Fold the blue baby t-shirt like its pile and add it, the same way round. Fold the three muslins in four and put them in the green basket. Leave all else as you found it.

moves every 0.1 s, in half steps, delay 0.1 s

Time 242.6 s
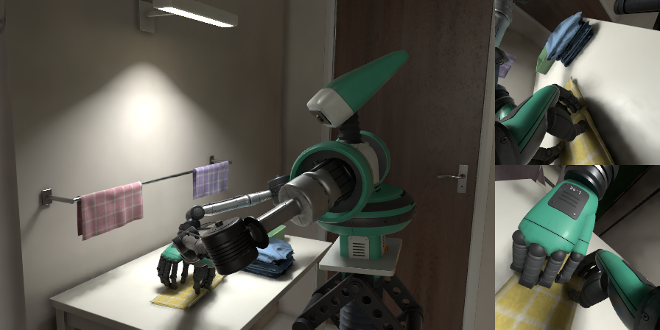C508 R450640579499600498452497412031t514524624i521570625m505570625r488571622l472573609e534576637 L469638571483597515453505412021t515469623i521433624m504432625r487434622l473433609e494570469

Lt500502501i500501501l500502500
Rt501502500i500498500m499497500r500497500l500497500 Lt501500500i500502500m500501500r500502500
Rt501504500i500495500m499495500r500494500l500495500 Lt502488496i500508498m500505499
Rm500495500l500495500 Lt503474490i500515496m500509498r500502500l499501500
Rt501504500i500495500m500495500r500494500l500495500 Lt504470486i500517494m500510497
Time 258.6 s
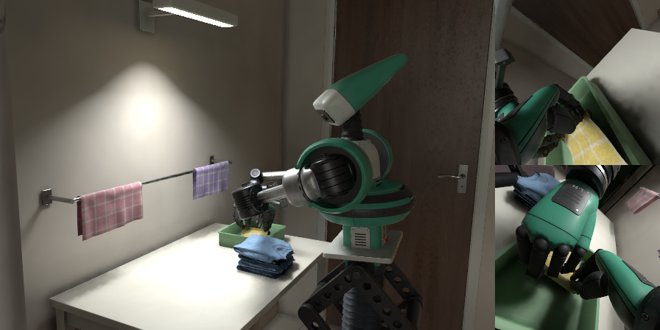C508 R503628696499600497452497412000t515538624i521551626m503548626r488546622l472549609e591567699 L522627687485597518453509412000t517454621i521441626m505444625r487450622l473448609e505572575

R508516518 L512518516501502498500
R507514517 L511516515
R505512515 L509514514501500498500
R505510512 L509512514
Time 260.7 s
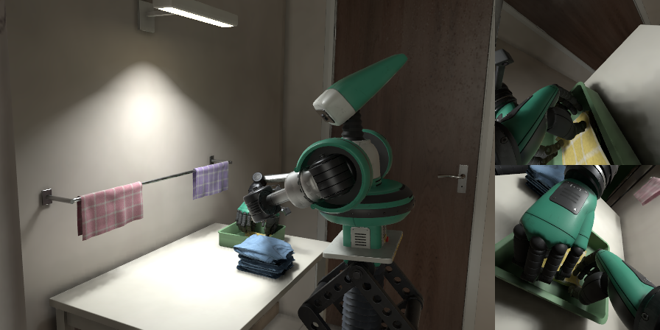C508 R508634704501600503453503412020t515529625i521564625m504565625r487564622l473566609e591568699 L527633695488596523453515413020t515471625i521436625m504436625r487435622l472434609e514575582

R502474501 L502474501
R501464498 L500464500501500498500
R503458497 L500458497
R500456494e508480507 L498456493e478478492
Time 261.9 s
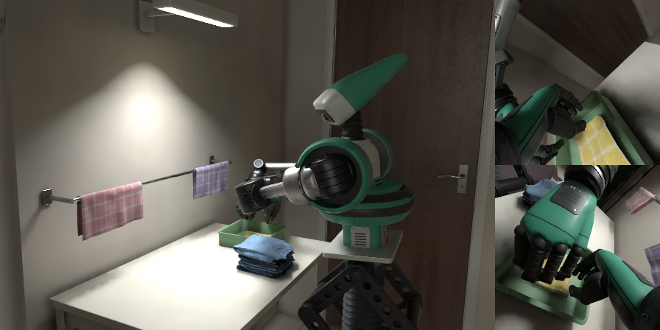C508 R507619702501600502453502412019t515530624i521564625m504564625r487564622l473566609e594562701 L527618693488596523453515413019t515470625i521436625m504436625r487435622l472434609e507568579

R506486502500508503500i500508500m500509500 L495488488501492498500t500509500i500491500m500492500r500491500l500491500
R508482507500510503500 L493484483501490498500i500494500m500494500
R508482507500510503500r500502500 L492484479501488498500
R505478507500512503500 L492480479501488498500
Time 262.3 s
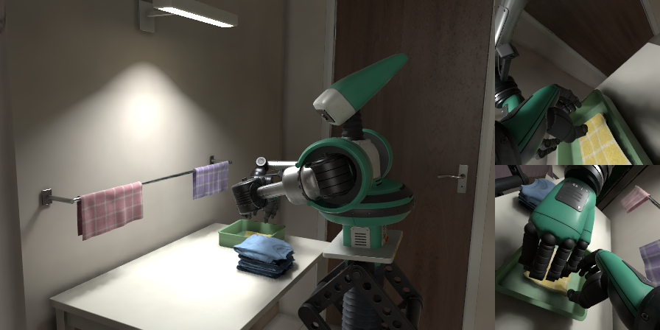C508 R508616703499600502448501415037t515521624i521572625m504573625r487573622l473575609e597561701 L525615690487596523458516411036t515479625i521427626m504427625r487426622l472425609e504568576

R506476505500514503500 L489478480501486498500
R508474509500516503500 L487476478501484498500
R508472509500516503500 L487474475501484498500
R506468511502518504500 L487470475501482498500
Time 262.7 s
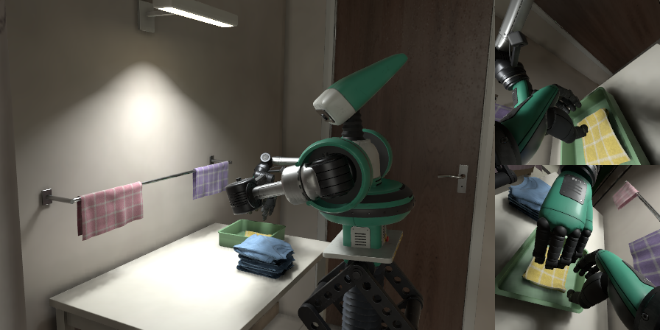C508 R510611704498600503439501421037t515521624i521573625m504573625r487573622l473575609e602559702 L523611685486596523468517407037t515479625i521427626m504427625r487426622l472425609e500567571

R506466511500520506500 L484468476503480497500
R508466509499522504500 L484468476503480497500
R508464509499522504500 L484466476503478497500
R506458511499524504500 L483462477504476495500
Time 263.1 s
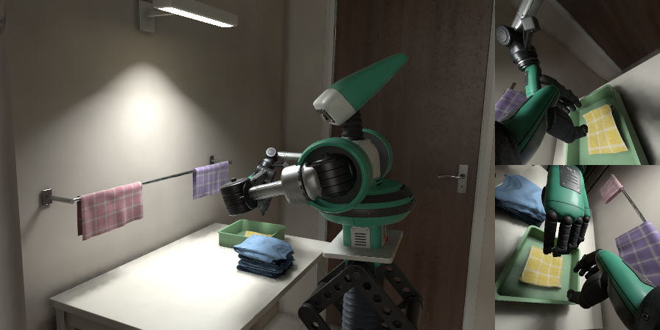C508 R511604707495600503427498432037t515521624i521573625m504573625r487573622l473575609e609555703 L519603679484596522484520403037t515479625i521427626m504427625r487426622l472425609e496566565

R505456512499526504500 L482458479504474495500
R504454511498528506500 L480456480502474494500e488486487
R505450510498530506500 L477452480504472495500
R504446511495532506500 L472448481505470494500
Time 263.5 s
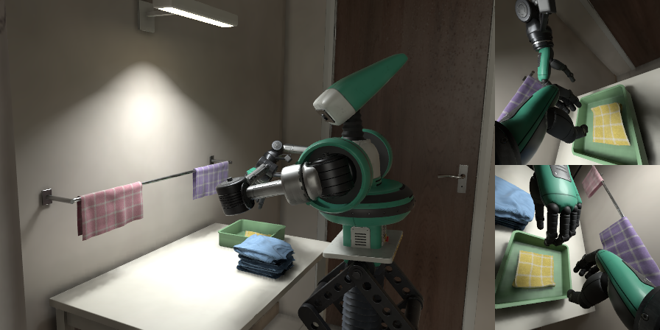C508 R512594709492600504415495448037t515521624i521573625m504573625r487573622l473575609e615550702 L515594675484596522503523403037t515479625i521427626m504427625r487426622l472425609e493564562

R501442514493534508500 L468442482507468492500
R498438514492534509500 L461438487507466492500
R498434514491536511500 L458436490507464492500
R495434514491538511500 L453436493508464491500
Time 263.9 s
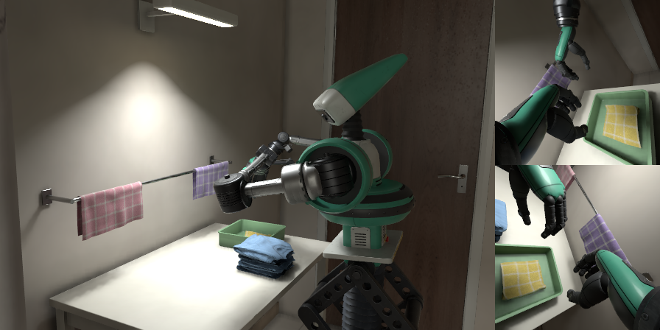C508 R512583712487599502406488468037t515521624i521573625m504573625r487573622l473575609e620547702 L508583672484596523525526407037t515479625i521427626m504427625r487426622l472425609e492562560

R494436516491538511500 L450436493509464492500e496474505
R491438516489536512500 L449438498509464492500e498472509
R490442515489536512500 L449440501509464492500e501472514
R488448514489534509500 L448448505508466491500
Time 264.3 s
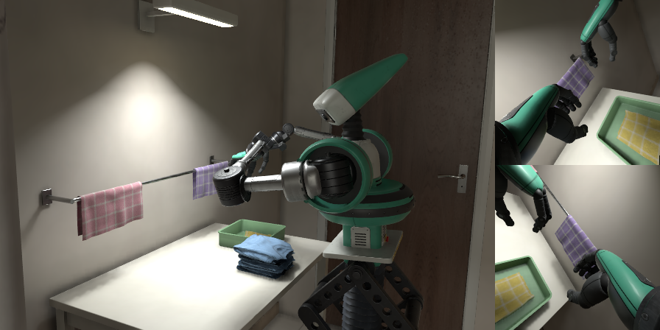C508 R510568715478598499402478500037t515521624i521573625m504573625r487573622l473575609e624544701 L496569672484595525553530420037t515479625i521427626m504427625r487426622l472425609e491556562

R486452517491534508500 L448452508508468491500
R480460517491532508500 L448458511508470491500
R474464517489530506500 L448460513507470492500
R467468519489530506500 L447462515507470492500e510464525
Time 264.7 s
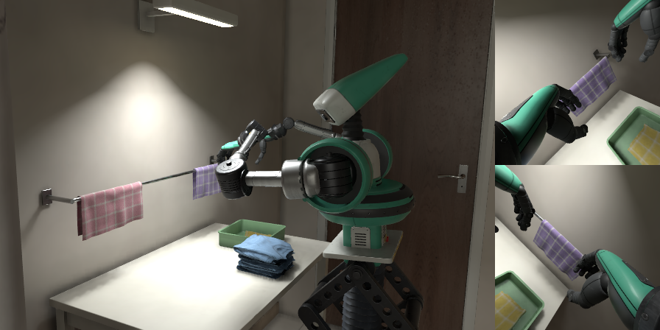C508 R506560718473596498406474521037t515521624i521573625m504573625r487573622l473575609e622544701 L487560674485595527569530434037t515479625i521427626m504427625r487426622l472425609e493553566

R460470521490530505500 L445466518507472492500e508448521
R456474523492526503500 L445472518507476492500e507438514
R455480521492520503500 L446476519505480494500e511442515
R458488521496514502500e452502503 L449484516504486495500e511454512
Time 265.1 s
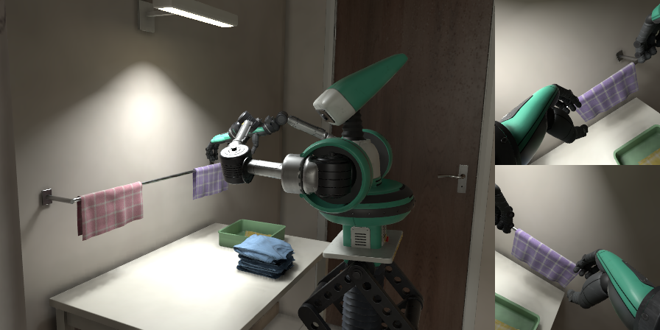C508 R496554724469595496414474543037t515521624i521573625m504573625r487573622l473575609e610547703 L474554678486595528583527451037t515479625i521427626m504427625r487426622l472425609e495540571

R462494520499508502500 L454490516e511466512
R463498518 L460498515e511472512
R466502515 L464502517e512476513
R467502516 L467504516e514476515
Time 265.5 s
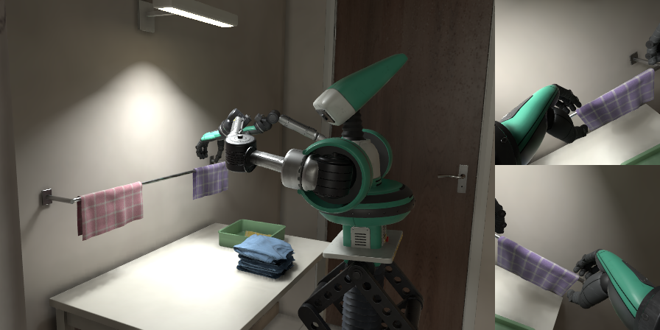C508 R489554728468595496415474546037t515521624i521573625m504573625r487573622l473575609e603547704 L466553682486595528585526454037t515479625i521427626m504427625r487426622l472425609e497535573

R470510516 L468508515e514484515
R473506516 L471504515e515486516
R475512513 L475510513e514500520
R477508512 L478508513e515500519
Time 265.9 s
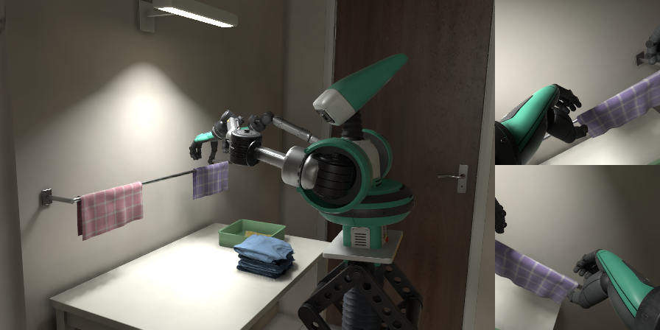C508 R483555731469595496415474546037t515521624i521573625m504573625r487573622l473575609e596548703 L460554685486595528585526454037t515479625i521427626m504427625r487426622l472425609e500531576

R479510508 L482510511e514508517
R488502505 L491502508e509504511
L497506500500498500500e503504503
hold
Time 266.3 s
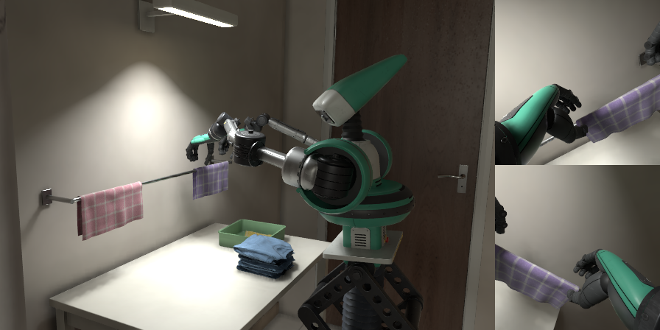C508 R480557733469595497415474546037t515521624i521573625m504573625r487573622l473575609e591549703 L457556687486595528585526454037t515479625i521427626m504427625r487426622l472425609e503532580

hold
hold
hold
R497508503 L499506502
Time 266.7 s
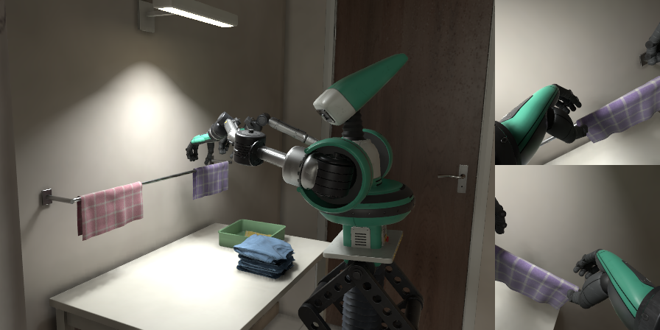C508 R480557733468595497415473546037t515521624i521573625m504573625r487573622l473575609e592548703 L457556687486595528585526454037t515479625i521427626m504427625r487426622l472425609e503532580

R497516503 L496514502
R496522502 L495524503
R496526502 L492528503
R495528503 L492530503
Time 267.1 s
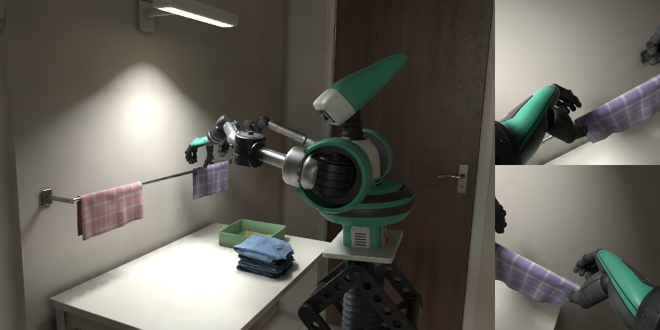C508 R479561733468595497415473546037t515521624i521573625m504573625r487573622l473575609e592550703 L455560688486595528585526454037t515479625i521427626m504427625r487426622l472425609e504534580

R495528503 L492528503
R495524503 L493524502
R496520502 L493518502
L497510500
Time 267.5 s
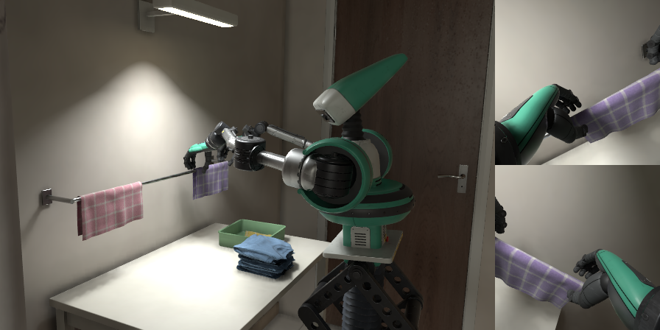C508 R478567734468595497415473546037t515521624i521573625m504573625r487573622l473575609e592552702 L454565688486595528585526454037t515479625i521427626m504427625r487426622l472425609e504537581

hold
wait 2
R500500500
Rt500503500i500498500m500498500r500497500l500498500 Lt500496500i500504500m500503500r500503500l500502500
Rt500505500i500496500m500495500r500495500l500496500 Lt500493500i500506500m500505500r500506500l500505500
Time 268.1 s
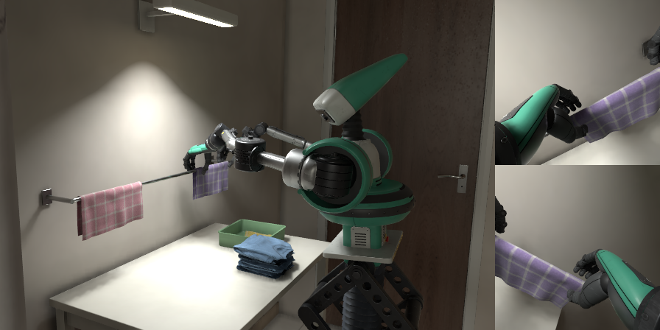C508 R478567734468595497415473546037t515521624i521573625m504573625r487573622l473575609e592552702 L454566688486595528585526454037t515479625i521427626m504427625r487426622l472425609e504537581

Rt500505500r500495500l500496500 Li500506500m500505500
Rt500505500i500496500m500495500r500494500l500495500 Lt500494500i500506500m500505500r500506500l500505500
Rt500504500i500496500m500495500r500494500l500495500 Lt500495500i500506500m500505500r500506500l500505500
Rt500504500i500496500m500495500r500494500l500495500 Lt500495500i500506500m500505500r500506500l500505500
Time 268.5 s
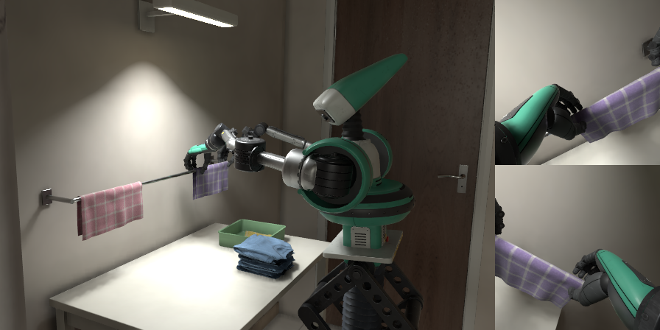C508 R478567734468595497415473546026t515527624i521568625m504567625r487566622l473570609e592552702 L454566688486595528585526454022t515471625i521435626m504433625r487434622l472431609e504537581

Rt500504500i500496500m500495500r500494500l500495500 Lt500495500i500507500m500505500r500506500l500506500
Rt500504500i500496500m500495500r500494500l500494500 Lt500495500i500507500m500505500r500506500l500506500
Rt500504500i500496500m500495500r500494500l500494500 Lt500495500i500508499m500505500r500506500l500506500
Rt500504500i500496500m500495500r500494499l500494500 Lt500494500i500510499m500506500r500506500l500506500
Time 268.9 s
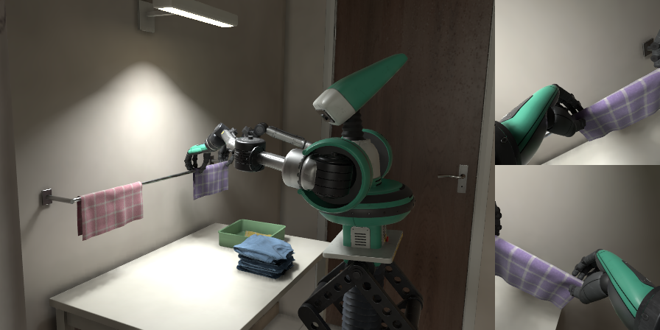C508 R478567734468595497415473546015t515532624i521562625m504561626r487559622l473562609e592552702 L453566688486595528585526454012t515467625i521440627m504439626r487441622l472439609e504537581

Rt500505500i500496500m500494500r500493499l499494500 Li500505498m500506499r500501499l500506500
Rt500506499i500495500m500494499r501498499l499494500 Lt500497499m500507499l500506500
R503502500t500503499i500495500m500498499l499494500 Lt500491497i499510497m500504498r501503499l500507500
Ri499494500l499494500 Lt501485495i499513497m501506497r501502499
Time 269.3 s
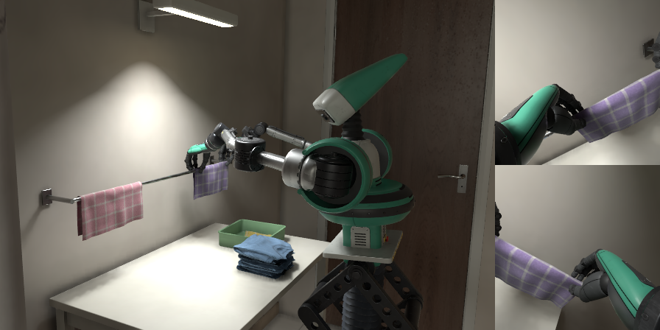C508 R477567734468595497415473545013t515532625i522559626m504559627r487558623l473556610e591552702 L453566688486595528585527454011t515467626i522441627m503441627r487442622l472445610e504537581

Rt500505499i499497499m500496498r500498499 L503502500t502480494i499515496m501507497r501503499l501502499
Rt501510498i499495498m500495498l499500500 Lt501482495m501506497l501503499
Rt501511497i500494497 Lt501481494r500502499
Rt501511497r500498499 Lt501480494i498515495m500507497l500502499
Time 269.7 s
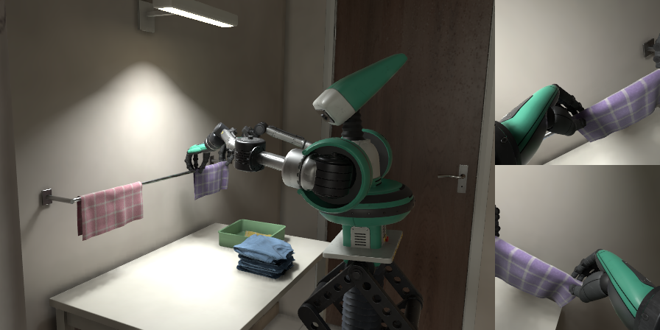C508 R477567734468595497415473545012t515532625i521559626m504559626r487558622l474553610e591552702 L453565688485595528585527454010t515467626i523442627m504441627r488443622l473447610e504537581

Rt501512497i500493498m501494498 Lt501479493
Rt501513496i499492498r501497499
Rt501514496
Rt501515495i499491497
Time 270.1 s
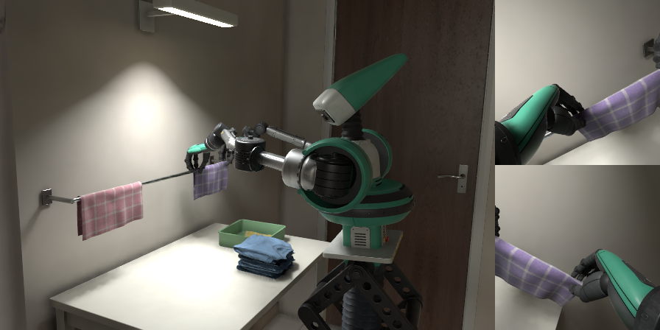C508 R478567734468595497415473546012t515533625i521559626m504559626r487558622l474553610e592552702 L453565688485595528585527454010t515467626i523443627m504441627r488443622l472447609e504537581

Rt502516495m500493497r500497499
Rt502517494i499490496
Rt502518494
hold
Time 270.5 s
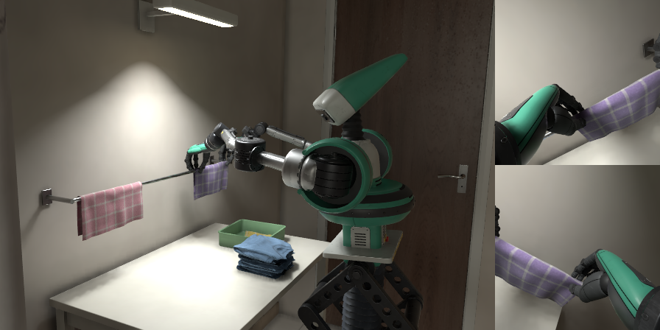C508 R478567734468595497415473546012t515533625i521559626m504559626r487558622l474553610e592552702 L453565688486595528585527454010t515467626i523443627m504441627r488443622l472447609e504537581

Ri500490497
hold
hold
hold
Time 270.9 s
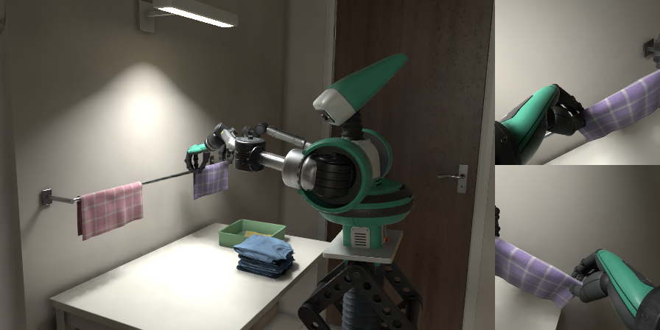C508 R478566734468595497415473545011t515533625i521559626m504559626r487558622l474553610e592552702 L453565688485595528585527454010t515467626i523443627m504441627r488443622l472447609e504537581

hold
hold
hold
hold
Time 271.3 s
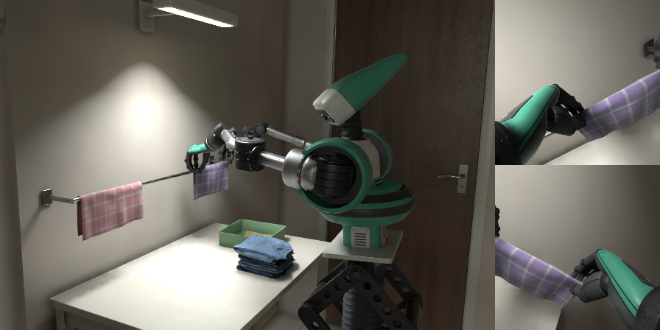C508 R478566734468595497415473546011t515533625i521559626m504559626r487558622l474553610e592552702 L453565688485595528585527454010t515467626i523443627m504441627r488443622l472447609e504537581

R502502501 L503502500
L503500500
R502498501 L503498500
R502496501 L504496501
R502494501 L504492501l500501500
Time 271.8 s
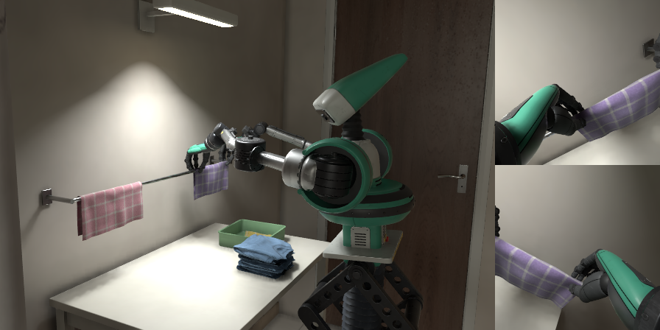C508 R478566734468595497415473546011t515533625i521559626m504559626r487558622l474553610e591552702 L453565688486595528585527454010t515467626i523443627m504441626r488443622l472447609e504537581

R503492500 L503490500
R503492500 L503486500
R500496500t500508498i500498499 L502486501t502479493l500501500
R497492500t500509497i500497498r500499500 L502488501
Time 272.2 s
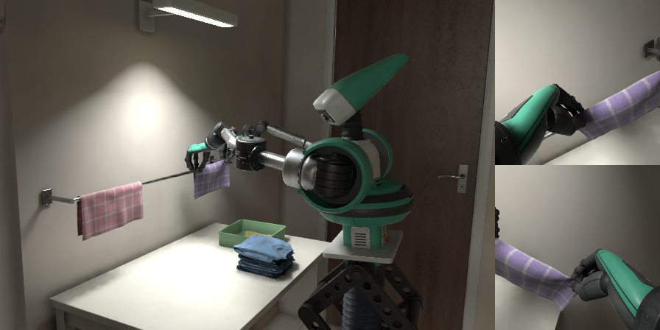C508 R478565734468595497415473546001t516539623i521554624m504557625r488555621l473553610e591551702 L453564688486595528585526454008t514466626i522444627m504442626r488444621l472448609e505536582

R499490502t500506498i500497499m500497499 L500492500t502485496i498509497m500503499
R499490502t500502499i500498500 L497492500l500501500
R500488500 L497488500t502487495i499507497
R501484498l500499500 L500484500t502485495i499509497m500502499
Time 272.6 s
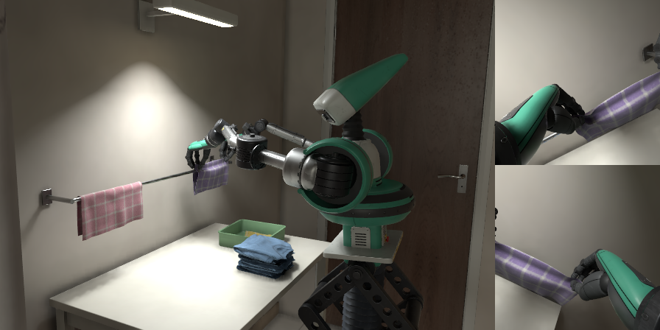C508 R478563734468595497415473546000t516540623i521555625m504555625r488555621l473553610e590550702 L453561689486595528585526454000t514461625i521448626m504446625r488444621l472449609e505535582

R503482497 L503484497t502484495l500501500
L503490497i499510496
Lt503484494i499511496m500503499
Ll500501500
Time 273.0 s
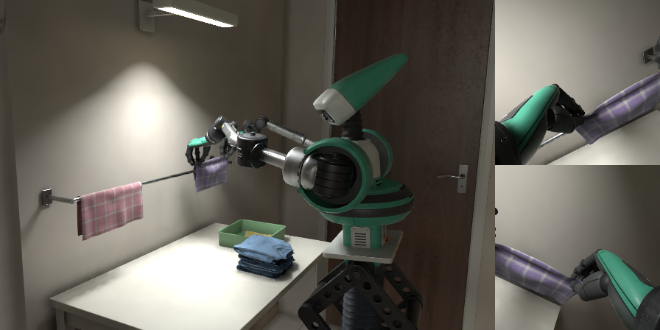C508 R478560734468595497415473546000t516539623i521554625m504554625r488555621l473552610e590550702 L454559688486595528585526454000t514460625i521448626m504446625r488444621l472450609e505534582

hold
R500498500
hold
hold
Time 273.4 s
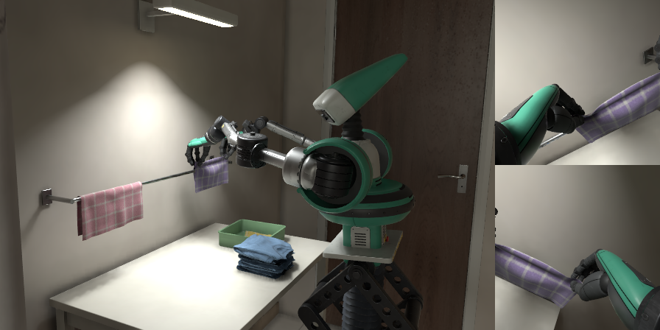C508 R478560734468595497415473546000t516539623i521554625m504554625r488555621l473552610e590550702 L454559689486595528585526454000t514461625i521448626m504446625r488444621l473451609e505534582

hold
hold
hold
hold
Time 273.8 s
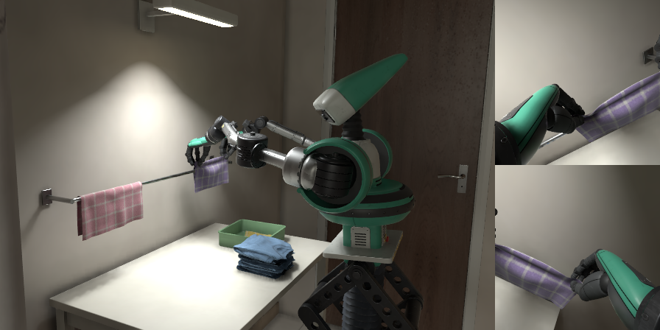C508 R478560734468595497415473546000t516539623i521554625m504554625r488555621l473552610e590550702 L454559689486595528585526454000t514461625i521448626m504446625r488444621l473451609e505534582

hold
hold
hold
hold
